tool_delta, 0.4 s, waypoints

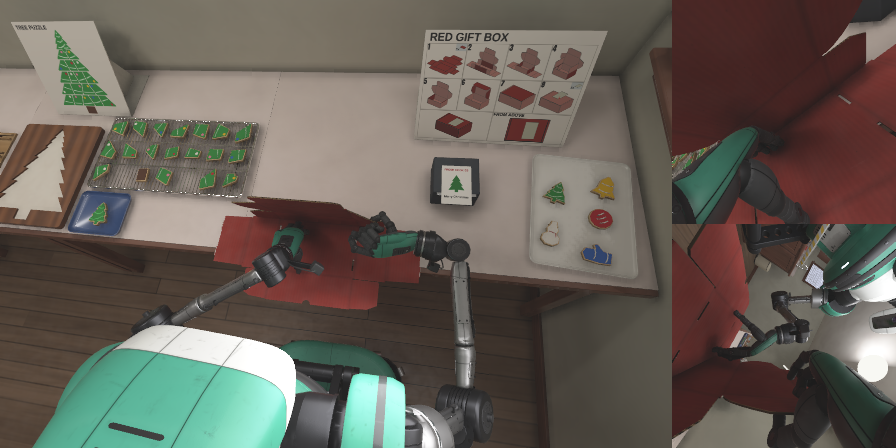R -38 800 326, -64 9 76, -76 -15 -63, 29, tips 16 17 107, 16 77 108, 6 44 74, -10 40 67, -21 39 60. L -212 947 313, 0 100 1, -13 1 -99, 96, tips 15 9 124, 21 -103 125, 4 -103 125, -12 -104 122, -28 -101 104. Base. Camera 1764, -11 92 38, 99 12 0

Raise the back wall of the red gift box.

R513511490500491491501t501499500i499500500m500500500r500501500l501499500 L499500508496500500499t500500500i500500500m500493500r500500500l500500499 B500500500
